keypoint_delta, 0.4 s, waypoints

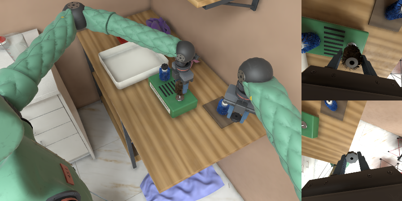R 267 664 449, 0 100 0, 86 0 -50, 34. L 110 817 734, 0 100 0, 45 0 -89, 57. Camera 974, -3 78 62, 100 4 0

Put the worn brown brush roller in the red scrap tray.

R499500501509499494493499504 L499488500499501505502501496
